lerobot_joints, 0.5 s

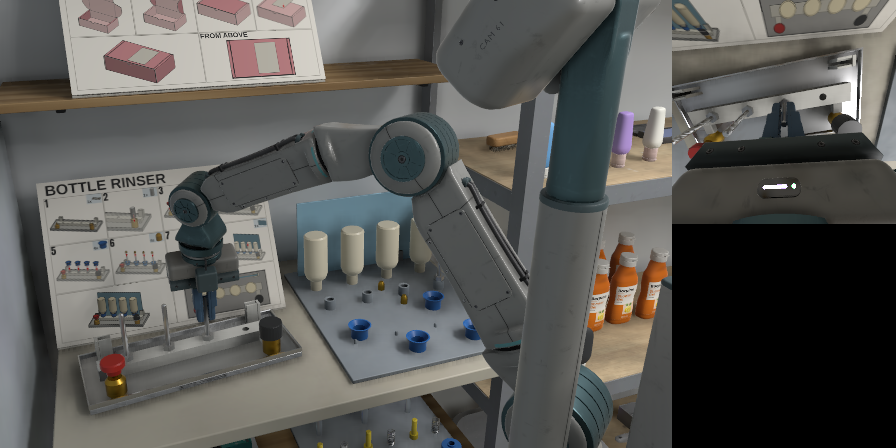R joints -33 30 14 85 -16 60 52, 507 373 83, 18 0 -98, 0 -100 0, 8. Torso joints 328. Base. Camera -457 497 633, 87 -33 -38, -35 -94 0
{"j1.pos": -33.2, "j2.pos": 29.7, "j3.pos": 13.6, "j4.pos": 85.1, "j5.pos": -16.2, "j6.pos": 59.6, "j7.pos": 51.8, "grip.pos": 8, "t1.pos": 327.7, "forward.pos": 0.0, "left.pos": 0.0, "turn_left.pos": 0.0}

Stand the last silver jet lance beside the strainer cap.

{"j1.pos": -33.1, "j2.pos": 28.5, "j3.pos": 13.8, "j4.pos": 82.4, "j5.pos": -15.5, "j6.pos": 63.3, "j7.pos": 50.9, "grip.pos": 25, "t1.pos": 327.7, "forward.pos": -0.1, "left.pos": 0.0, "turn_left.pos": 0.0}
